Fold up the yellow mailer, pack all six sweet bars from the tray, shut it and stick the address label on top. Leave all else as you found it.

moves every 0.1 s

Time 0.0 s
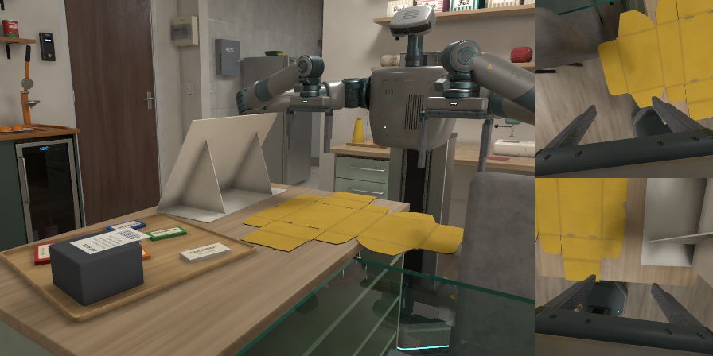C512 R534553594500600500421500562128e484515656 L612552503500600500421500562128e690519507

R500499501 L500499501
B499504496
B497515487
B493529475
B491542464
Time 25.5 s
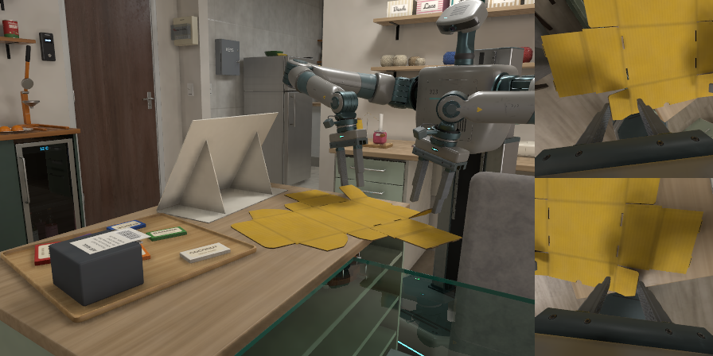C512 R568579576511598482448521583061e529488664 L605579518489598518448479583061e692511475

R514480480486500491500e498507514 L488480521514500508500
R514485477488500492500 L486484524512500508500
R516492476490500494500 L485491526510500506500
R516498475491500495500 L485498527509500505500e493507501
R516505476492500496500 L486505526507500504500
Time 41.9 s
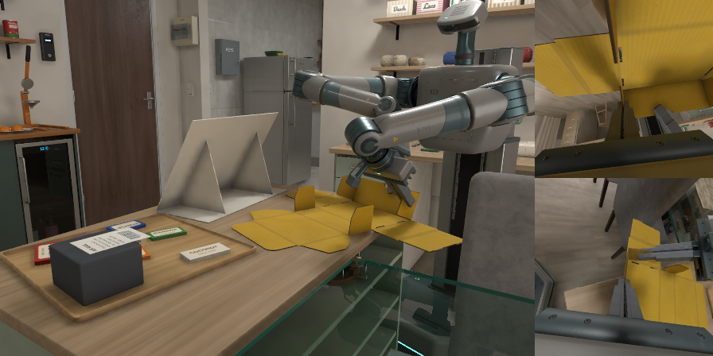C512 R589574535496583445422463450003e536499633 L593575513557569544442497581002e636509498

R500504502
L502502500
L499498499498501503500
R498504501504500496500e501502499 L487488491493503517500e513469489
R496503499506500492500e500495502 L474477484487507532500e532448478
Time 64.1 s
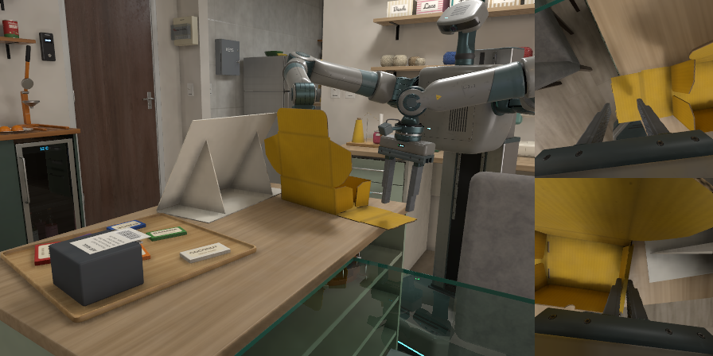C512 R529574582501600499435501576012e530482664 L584577511494600506435491576060e667491482

hold
L500499501
L501506500501500501500
L503519498503500502500
L504528497505500504500
L503528497506500505500
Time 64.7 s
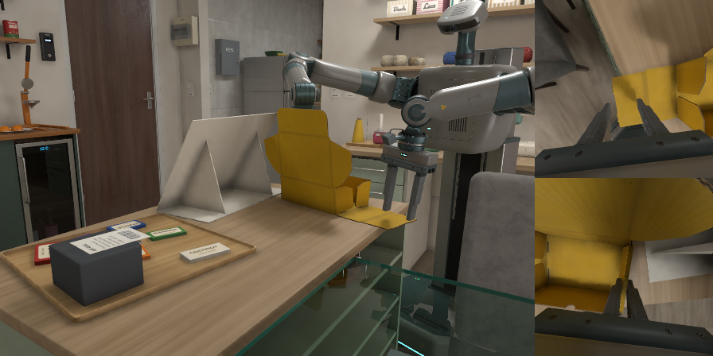C512 R528574582501600499435501576012e530482664 L585582510492599509436488575060e669495480

L499521501506500505500
L496512505
L493504509
L491499511
L492496510
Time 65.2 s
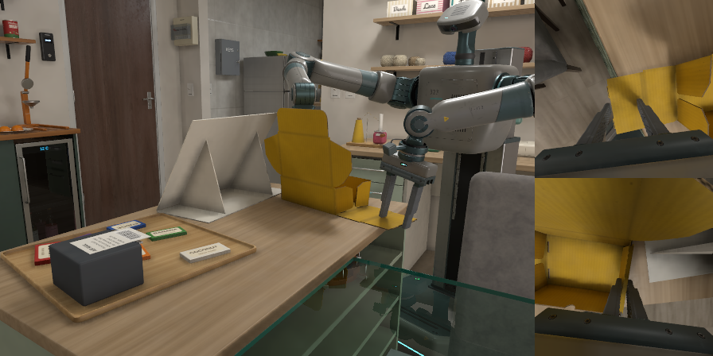C512 R529574582501600499435501576012e530482664 L583587513488598515436481575060e671500479

L495493506499500499500
L497488504497500498500
L497484504496500497500e486483507
L495479507e489483506
L492472510502500502500
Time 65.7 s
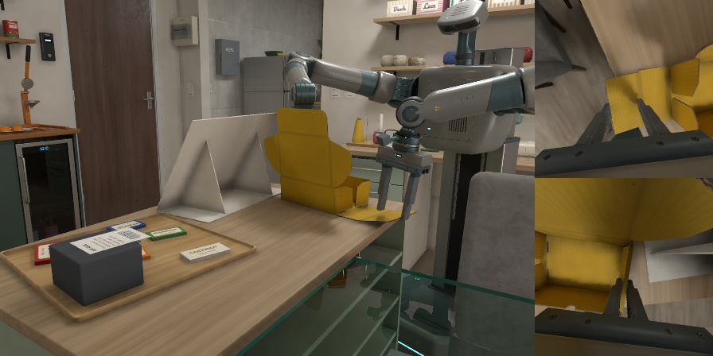C512 R528574582500600500435501576012e530482664 L582582514491599510435487575062e666496481

R500507501 L488468515506500505500
L485467519508500506500
L481471524507500506500
L478477528506500505500
L479486526504500504500
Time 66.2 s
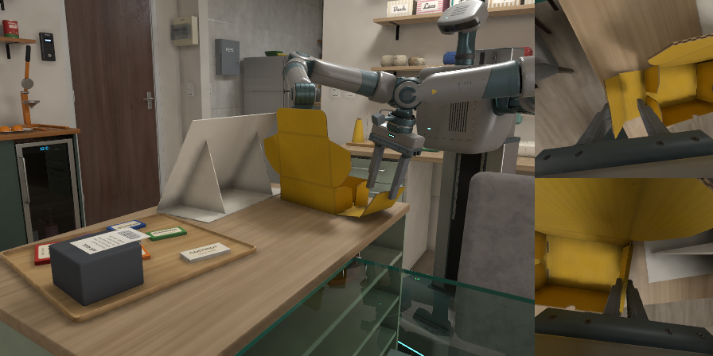C512 R528574582500600500435500576012e530482664 L575570522484597519437475573061e666493482

L484498521502500502500e484500507
L490511513499500499500e482501508
L496524505495500496500
L499532502493500494500
L500538501491500493500
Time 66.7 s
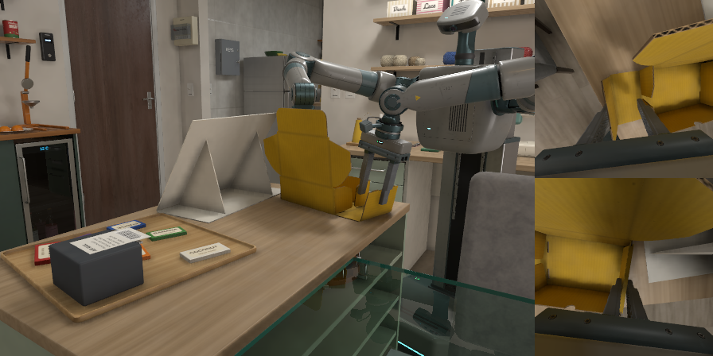C512 R528574582500600499435501576012e530482664 L571575526487598515436480574061e658493485

L499536502492500494500
L498533503494500495500
L497518504496500497500
L496508505497500498500
L496501506499500500500
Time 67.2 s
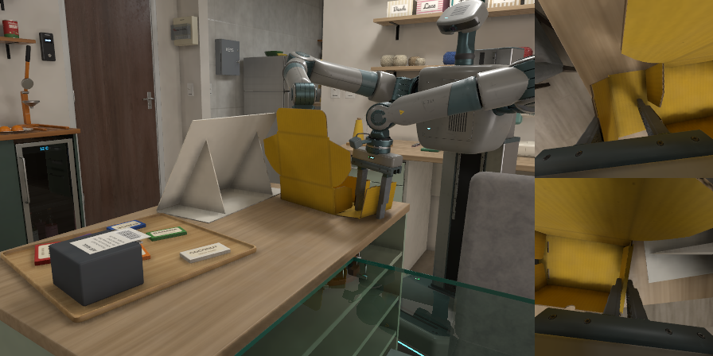C512 R528574582500600499435501576012e530482664 L570587527494600507435491576061e649497490

L497494505502500502500
L498488503505500504500
L498481502509500507500e519498489
L497474504512500510500
L495467506515500513500
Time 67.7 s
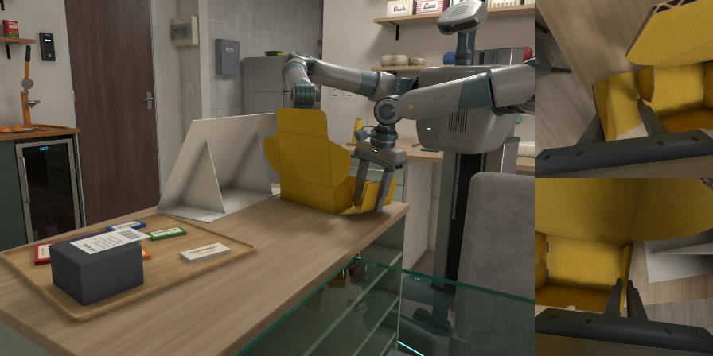C512 R528574582500600499435501576012e530482664 L569580529485597518437477574061e655496487

L492465511515500512500
L488467515513500511500
L484472521509500508500
L480480525505500504500
L479488526
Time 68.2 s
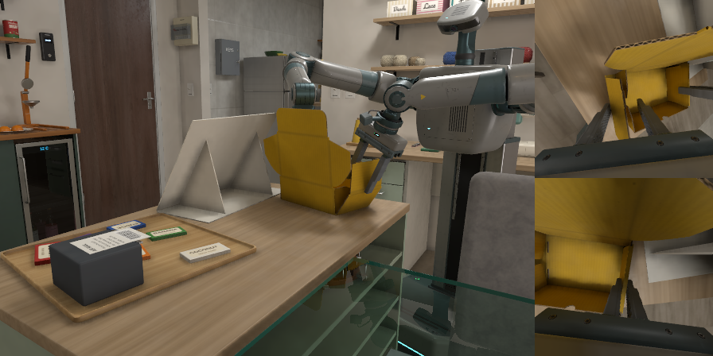C512 R528574582500600500435500576012e530482664 L564568535472591531441458569061e661497484

L480496525e475497513
L484502520
hold
L502500498499500500500
L515497483497500498500
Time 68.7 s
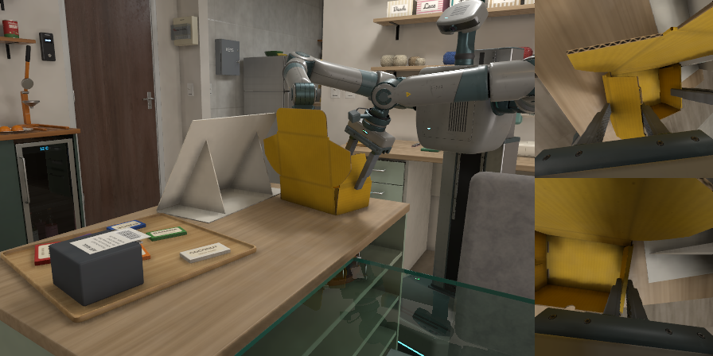C512 R528574582500600499435501576011e530482664 L559567541473591531441459569061e654496487

L528487470496500497500
L539473462e540484483
L549465457e555483479
L557464454e563486479
L558479455503500501500e569500479
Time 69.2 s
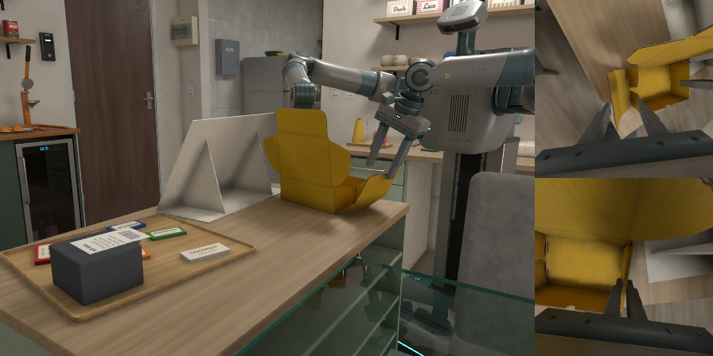C512 R528574582500600499435501576011e530482664 L578555524475593528440462570060e673490480

L553502458507501505500
L540516468508501506500
L523514481506500504500
L509505494
hold
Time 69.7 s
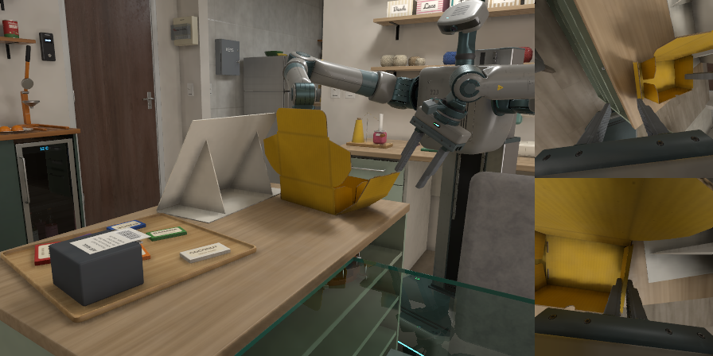C512 R528574582500600500435500576011e530482664 L591559513469588536443453567060e695497475

hold
hold
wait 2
L499500500
hold
hold
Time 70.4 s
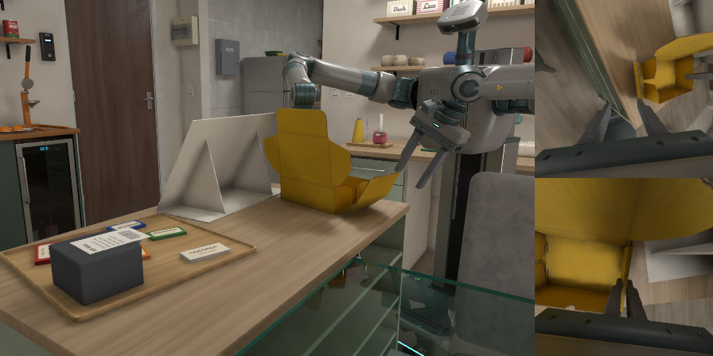C512 R528574582500600500435500576010e530482664 L591559513469588535442453567060e695497475

hold
L498517503505500504500
L494532506510500509500
L484535518515500512500
L473524531515500513500e494532500
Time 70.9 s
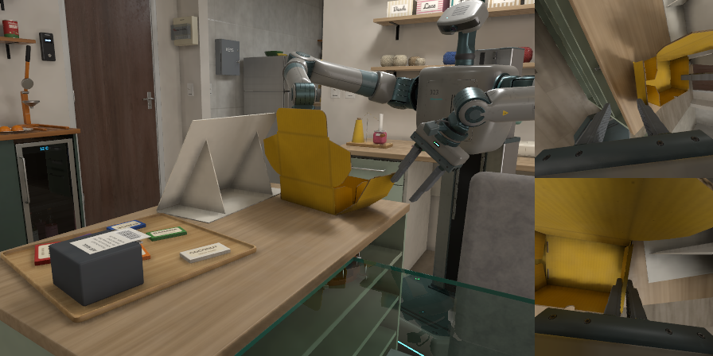C512 R528574582500600500435500576010e530482664 L587568517461580546448440561060e698505474

L465512542512500511500
L463506546509500508500
L465502543
L469501538
L475496528497499498500
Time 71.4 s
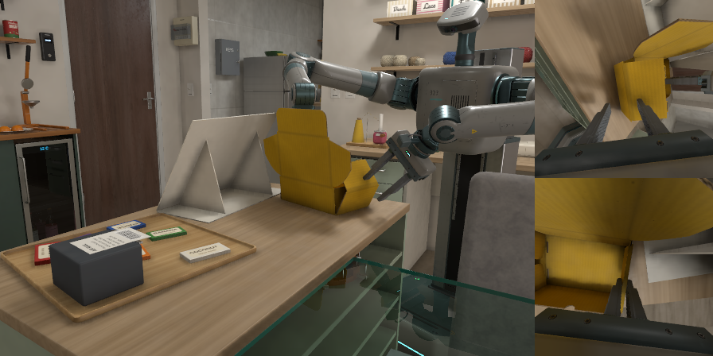C512 R528574582500600500435500576010e530482664 L572570534454571554454429554061e686512475

L480493519492500494500
L482491514487500490500e454465513
L482493513484500487500e445460519
L482496513482500485500e441456525
L482500513480500484500
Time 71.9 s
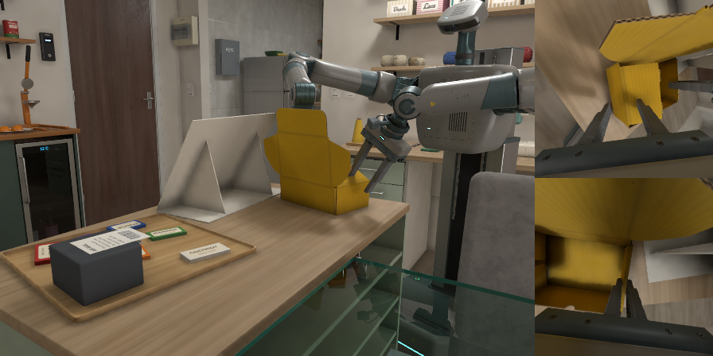C512 R528574582500600500435500576010e530482664 L564568540468587538444450566060e666499481

L484503513479500483500
L486507514478500482500
L491510511479499483500
L494512507481499484500
L500512501484500487500
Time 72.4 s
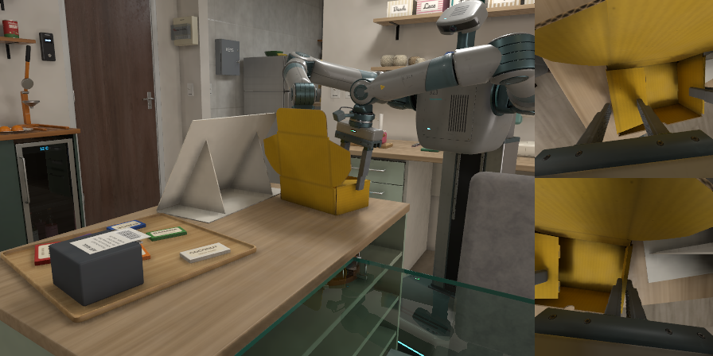C512 R528574582500600499435500576009e530482664 L559571545490599512436484575060e640485498

L505511495487500489500
L510508489491500493500
L513505486e501497500
L510502489
hold
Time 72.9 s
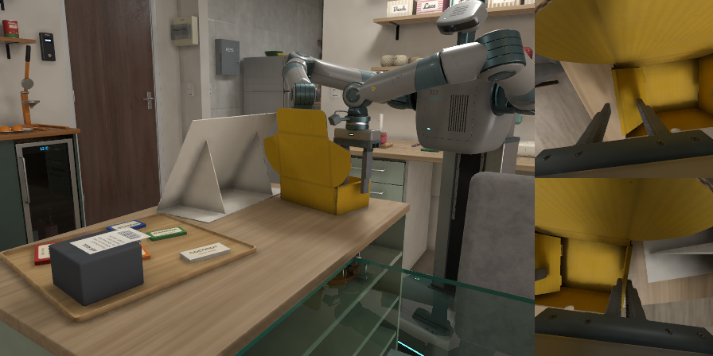C512 R528574582500600500435500576008e530482664 L562574541500600500435500576061e635483503

hold
hold
L500499494493514506505
L498497490485528513500
L494494489478541517500e508480500
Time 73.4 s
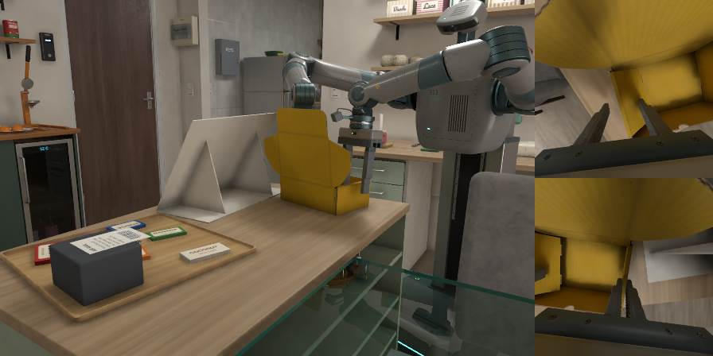C512 R528574582500600500435500576008e530482664 L562573539490599490451503587067e636481502

L491491492473547516500e504477505
L488489496469549512500e497476512
L488488500466548508500e490477519
L489489502467544502500e485478524
R501507501 L492492502470538495500e483480527
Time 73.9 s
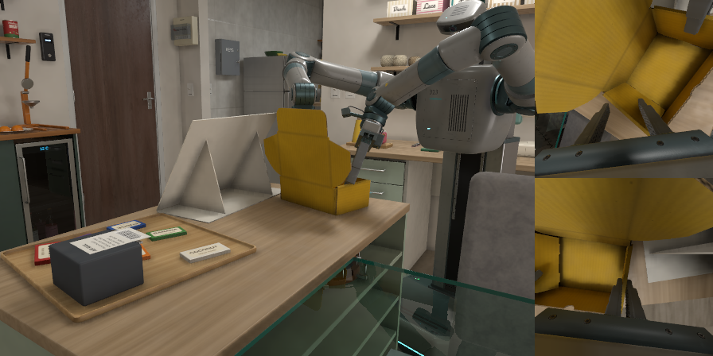C512 R528574582500600500435500576008e530482664 L557569538461585465514543589066e635470507

L494497498477529488500e482485527
R500507502 L497502493482522483500
R498507504 L502505489487518483500
R496507506 L507505488490516487500
R496506507 L508505489494511492500
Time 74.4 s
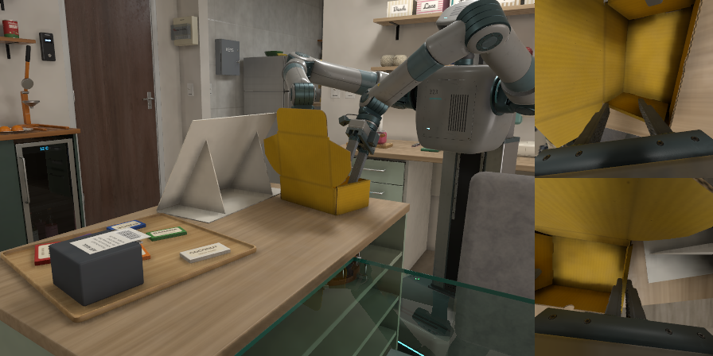C512 R528574582501600499435502576009e530482664 L555569538464584459549554568067e630465516

L510507488
L510513487
L510518487
R496506507 L510524486
L509528486
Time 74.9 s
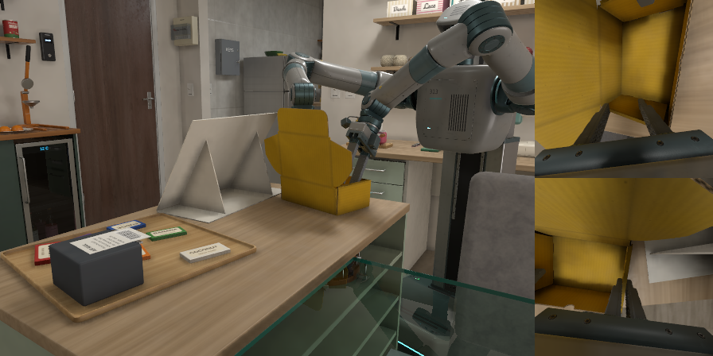C512 R528574582501600498435502576009e530482664 L555572538462584461551554567067e631467514

R496506506 L507523487495498496500
R496506506 L507519489497497496500
R497506505 L506519490498496496500
R498506503 L504520492500495497500
R499506503 L503521494502494497500e492513503
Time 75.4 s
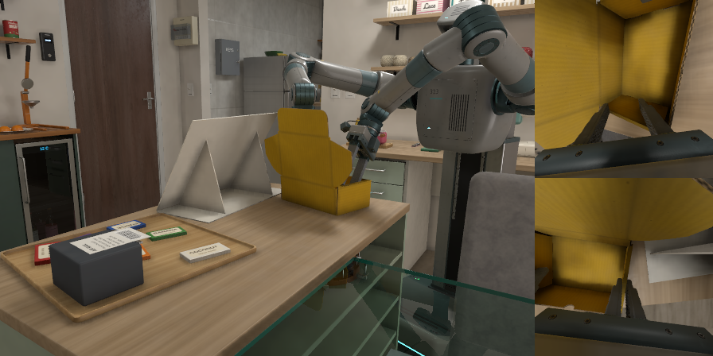C512 R528574582500600499435501576009e530482664 L555572538461581456547558566069e628469516

R500506502 L501523496504493497500e493514501
L501523497505494497507
R500506501 L501524498507495496500
hold
L502523497508498495500
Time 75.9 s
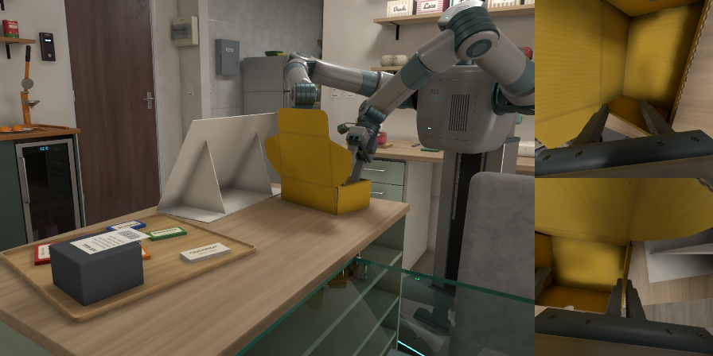C512 R528574582500600499435501576008e530482663 L554573538462579452541561568070e625469519

L502523497
hold
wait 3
L503512497
L503502497507501494500
R500506502 L504493496
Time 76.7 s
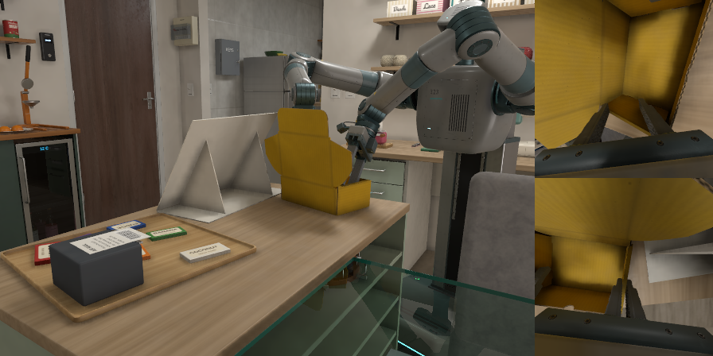C512 R528574582500600499435501576008e530482663 L554573538463580453542560568069e626469518

R499506503 L505488495504502496500
R497506505 L506488494501504497500
R495506507 L508491493498507496500
R495506508 L509498492497506496500e505494497
R494506508 L509501490497504496500
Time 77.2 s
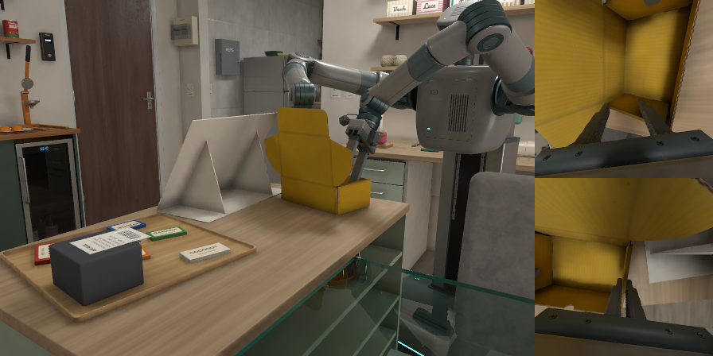C512 R528574582501600498435502576009e530482665 L555569537464584459549554568067e631465515

hold
hold
R494506509
hold
L508503489495500496500
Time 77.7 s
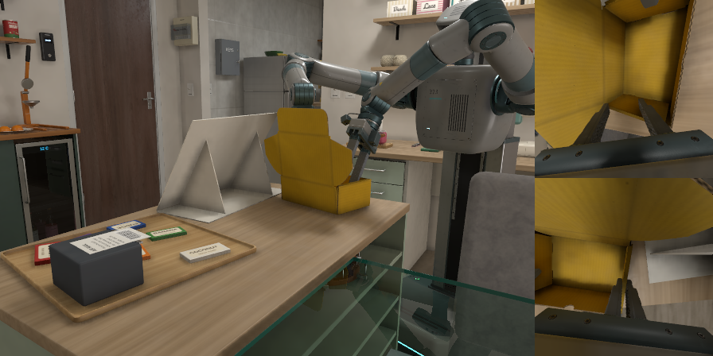C512 R528574582501600498435503576009e530482665 L555568537463584461551554568067e632465514

R494506508 L508502490
R496506506 L504499496495502494500
R498506503 L499497502495504491500
R499506502 L495500506496508488500
R501506501 L492507508497510487500
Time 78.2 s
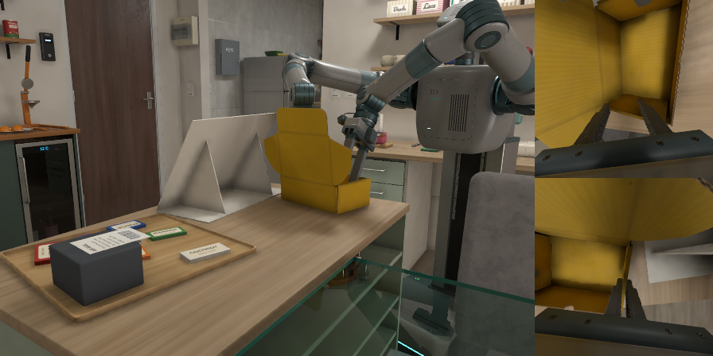C512 R528574582501600499435501576009e530482665 L554568538468586460559551563066e630464517

R501506500 L492518508500508488500
L494526505502504490500
L498527502502501493500
L501523498502500496500e493516500
R500506502e500502498 L506514493
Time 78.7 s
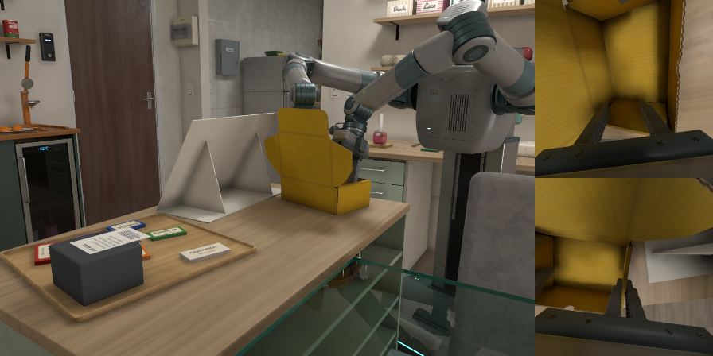C512 R528574582500600499435501576009e530482664 L553578540478590464568541561066e624471519

R498506504e500501498 L510506488
R497506506 L511501488
R496506507 L512500486
R495506507
hold
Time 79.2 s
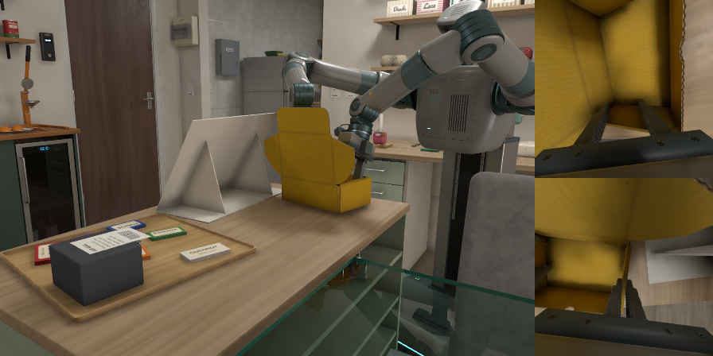C512 R528574582502600497434503575009e530482665 L555578537476591466568541561066e627471516

hold
R496506507
hold
L506501492
L506504492
L506508492
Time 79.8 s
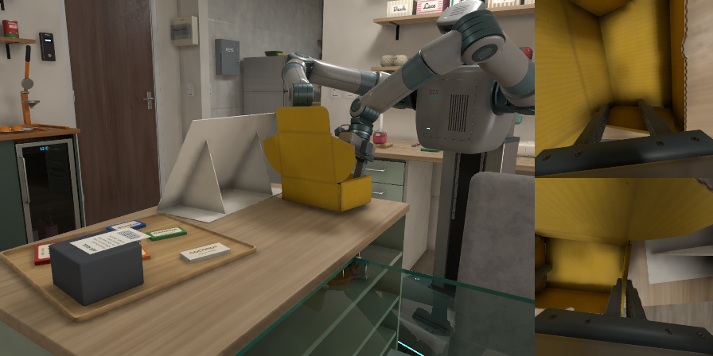C512 R528574582502600497434503575009e530482666 L555579537475591466568541561066e627471515

L506512492
L506513492
L506511492
L506510492
hold
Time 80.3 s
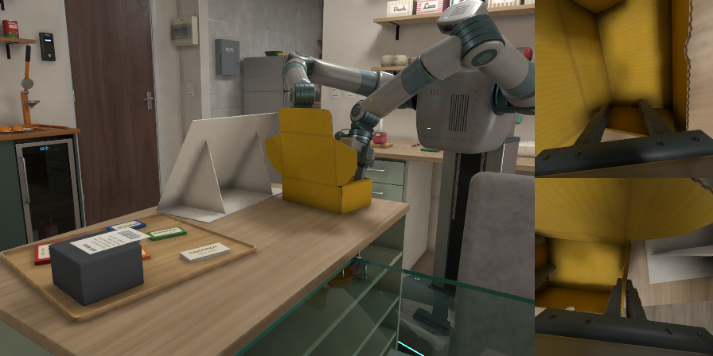C512 R528574582501600498434502575009e530482665 L555582537475591467567541562066e627474515

hold
L505505493
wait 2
R496506506 L507498496497498498522
R498506504 L507492498497496498500
R500506502 L505488501496496498500
